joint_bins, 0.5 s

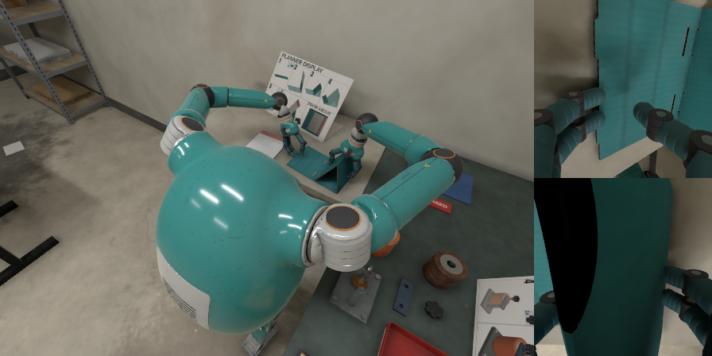R joints 97 43 -88 84 -80 69 -31, 506 -62 910, 0 13 -99, 1 -99 -13, 70, tips 0 -47 145, 12 40 146, -12 40 147. L joints 69 60 -64 91 -73 62 -53, 491 135 894, -1 -54 -84, 0 -84 54, 24, tips 0 18 145, 12 -24 149, -12 -24 149. Torso joints 479. Base. Camera -276 -271 1633, 55 41 -73, 63 -78 4

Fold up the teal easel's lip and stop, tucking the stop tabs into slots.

127 127 128 126 128 128 126 111 128 129 128 128 128 128 128 126 127 164 114 110 133 103 154 174 18 128 128 128 128 133 126 128 133 126 129 128 128 128
